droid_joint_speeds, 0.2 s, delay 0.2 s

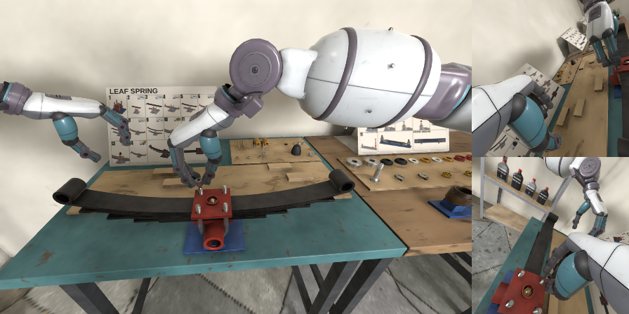R joints 137 39 -85 117 104 -60 -2, 602 55 144, 0 0 -100, 16 99 0, 8, tips 21 41 153, 34 71 155, 9 67 154. L joints -23 105 70 110 116 -46 -20, 718 298 170, 17 -20 -97, -63 73 -26, 57, tips 21 -19 153, 30 -97 155, 6 -96 155. Torso joints 273. Base. Head -4 31. Camera 270 -6 395, 85 -6 -52, -7 -100 0

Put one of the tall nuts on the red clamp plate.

[-0.02, 0.00, -0.01, 0.01, -0.02, 0.01, 0.01, 1.00, 0.000, 0.000, 0.000, 0.000, 0.000, 0.000, 0.000, 0.000, 0.000, 0.00, 0.00, 0.00, 0.00, 0.00, 0.00, 0.00, 0.52, 0.000, 0.000, 0.000, 0.000, 0.000, 0.000, 0.000, 0.000, 0.000, 0.000, 0.000, 0.000, 0.00, 0.00, 0.00]
